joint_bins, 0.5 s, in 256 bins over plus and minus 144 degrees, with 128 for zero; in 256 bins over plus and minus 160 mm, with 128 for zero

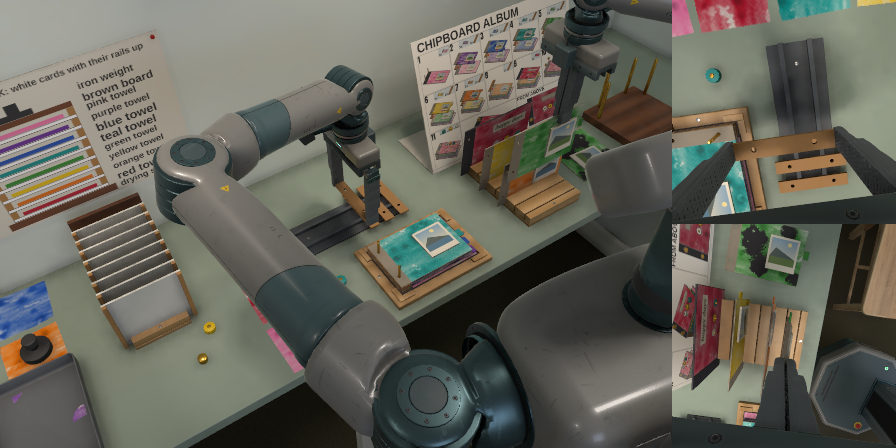R joints 103 50 -89 105 -79 98 -45, 580 -288 226, 0 1 -100, -98 -19 0, 1. L joints 98 26 -103 91 -83 80 -15, 650 112 99, 1 0 -100, 98 19 1, 120. Torso joints 624. Camera -182 380 966, 66 -18 -73, -33 -94 -7

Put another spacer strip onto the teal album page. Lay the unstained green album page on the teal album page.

131 126 130 126 131 131 129 0 129 128 128 145 126 126 145 226 129
